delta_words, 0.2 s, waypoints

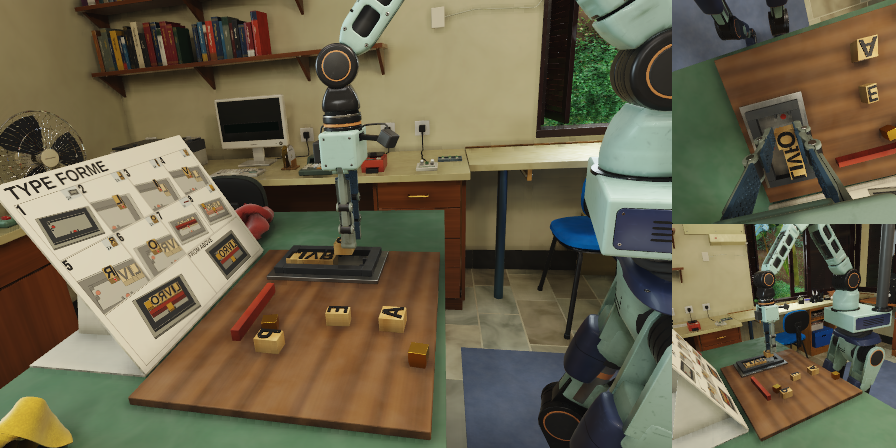R 3 272 738, 0 100 0, -25 0 -97, 33. Base. Camera 1241, -3 33 94, 100 9 0

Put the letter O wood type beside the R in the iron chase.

R down 2 tipaway 0 close 9 B500500500
